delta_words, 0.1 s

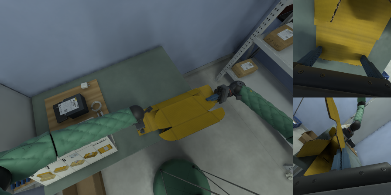R 346 759 304, -92 0 -38, -17 -89 42, 2. L -71 840 184, 1 100 0, 38 0 -92, 108. Base. Camera 1655, -3 92 39, 100 3 0

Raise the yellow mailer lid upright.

R right 4 down 8 near 8 tipaway 1 close 1 L left 3 down 9 near 1 tipaway 0 open 1 B500500500
